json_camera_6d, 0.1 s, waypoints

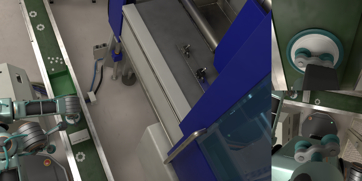R -317 191 919, -9 31 95, 72 67 -15, 40. L -438 182 1796, -16 30 94, 97 -12 20, 0. Camera 1723, 13 -46 -88
{"right": {"position": [-0.317, 0.191, 0.919], "rotation": [0.684, -0.671, 0.287, 0.724, 0.673, -0.151], "gripper": 0.040}, "left": {"position": [-0.438, 0.182, 1.796], "rotation": [-0.168, -0.948, 0.272, 0.973, -0.115, 0.199], "gripper": 0.000}}

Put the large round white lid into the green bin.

{"right": {"position": [-0.317, 0.191, 0.919], "rotation": [0.684, -0.671, 0.288, 0.724, 0.673, -0.151], "gripper": 0.040}, "left": {"position": [-0.435, 0.173, 1.778], "rotation": [-0.166, -0.951, 0.262, 0.973, -0.116, 0.198], "gripper": 0.000}}
